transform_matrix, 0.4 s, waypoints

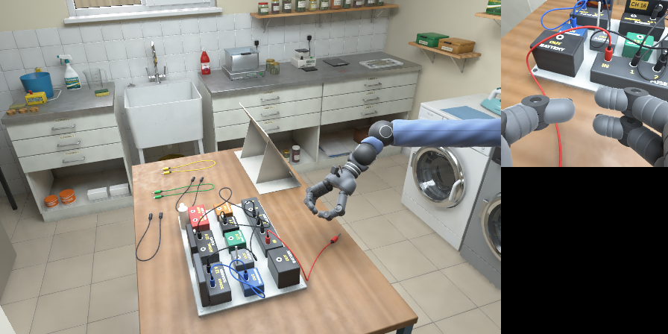R 425 -758 131, 80 18 -57, 19 -98 -5, 18, tips 0 -21 159, 15 19 160, -15 20 160. Base. Camera 970 70 871, -31 -81 -50, -92 38 -3
matrix: 0.565 0.185 0.804 0.425 0.061 -0.981 0.183 -0.758 0.823 -0.055 -0.565 0.131; gripper: 0.018; thumb: 0.000 -0.021 0.159; index: 0.015 0.019 0.160; middle: -0.015 0.020 0.160
base: 0.000 0.000 0.000

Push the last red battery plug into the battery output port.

matrix: 0.875 0.351 0.333 0.336 0.353 -0.934 0.057 -0.748 0.331 0.068 -0.941 0.103; thumb: 0.000 -0.022 0.158
